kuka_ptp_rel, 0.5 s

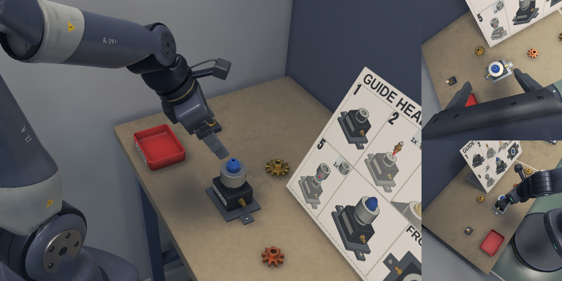R joints 22 3 117 -25 38 -122, 367 -186 189, 27 -39 -88, -88 -47 -7, 97. Torso joints 479. Camera -298 -351 736, 75 19 -64, 24 -97 -1

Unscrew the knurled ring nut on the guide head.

PTP_REL {A1 6.22, A2 6.45, A3 -8.31, A4 14.50, A5 8.78, A6 28.98}
GRIP(72.0)
